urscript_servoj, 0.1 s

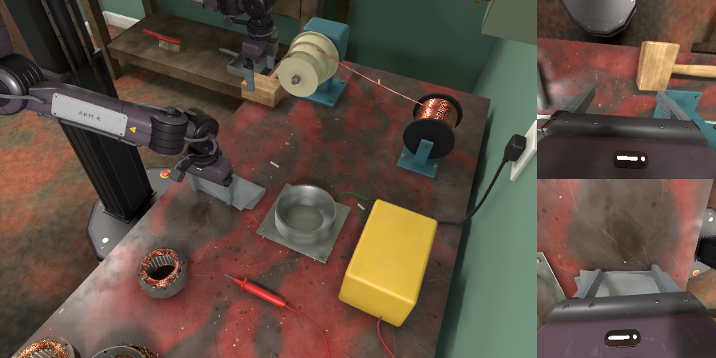R joints 12 15 -30 71 -46 -65 -18, 431 -128 21, 3 0 -100, -100 0 -3, 89. L joints -12 1 -3 106 6 -94 -3, 388 215 135, 0 0 -100, 0 100 0, 110. Torso joints 886. Camera 830 -595 762, -30 58 -76, 89 46 -1
servoj([0.2113, 0.2569, -0.5310, 1.2329, -0.8032, -1.1369, -0.3084]) # right
rq_move(49) # right
servoj([-0.2149, 0.0210, -0.0609, 1.8580, 0.1120, -1.6419, -0.0480]) # left
rq_move(0) # left
set_torso([0.886])

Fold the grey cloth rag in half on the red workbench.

servoj([0.2130, 0.2590, -0.5372, 1.2266, -0.7957, -1.1286, -0.3125]) # right
